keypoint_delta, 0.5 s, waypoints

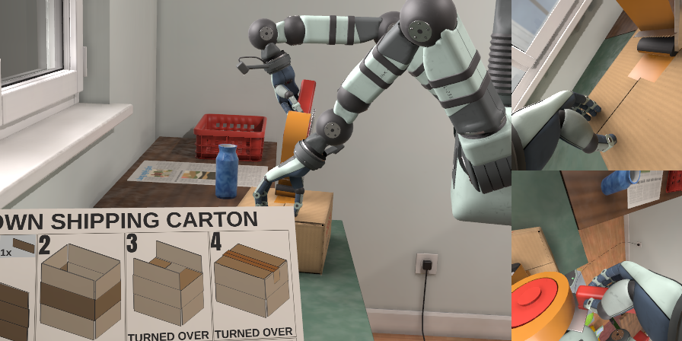R 108 248 1715, 49 65 -58, 12 61 78, 15, tips 9 24 104, 18 50 105, 5 53 106, -10 56 103. L 66 397 1449, -1 100 0, 97 1 -24, 45, tips 13 -11 104, 17 -68 105, 4 -70 105, -11 -71 102. Base. Camera 1274, 1 22 98, 100 -4 0

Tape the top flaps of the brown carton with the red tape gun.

R501500506503511513499492490t512540477i499478489m499486493r500489496 L500503500505500498496501500t500502500i500499500m500500500r500500500 B500500500
